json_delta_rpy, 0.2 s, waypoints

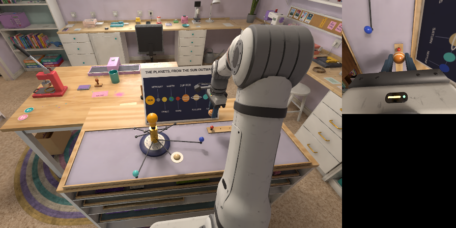R 559 -122 138, 0 -1 -100, 100 5 0, 32. Base. Camera 6 141 658, 73 -8 -67, -11 -99 0

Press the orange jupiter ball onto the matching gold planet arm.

{"arm": {"position": {"x": 5.3, "y": 79.8, "z": 10.3}, "rotation": {"roll": 0.1, "pitch": 0.0, "yaw": -0.1}, "grip": 0.24}, "base": {"forward": 0.3, "left": 0.1, "turn_left": 0.0}}
